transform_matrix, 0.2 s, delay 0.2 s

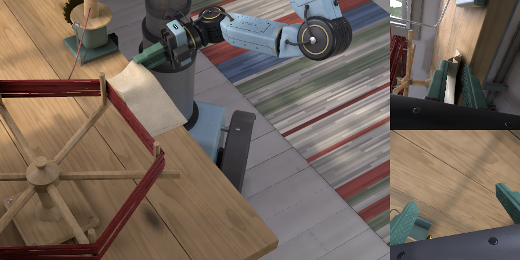R 398 -361 230, 0 0 -100, 0 -100 0, 110. L 239 -10 21, 66 -73 -20, -14 14 -98, 20. Camera 1360 322 1067, -66 -11 -74, -21 98 4
right matrix: 1.000 0.000 0.000 0.398 0.000 -1.000 0.000 -0.361 0.000 0.000 -1.000 0.230; gripper: 0.110
left matrix: -0.738 -0.142 0.659 0.239 -0.674 0.138 -0.725 -0.010 0.012 -0.980 -0.198 0.021; gripper: 0.020

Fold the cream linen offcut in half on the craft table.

left matrix: -0.738 -0.144 0.659 0.235 -0.674 0.139 -0.725 -0.007 0.013 -0.980 -0.200 0.010; gripper: 0.000
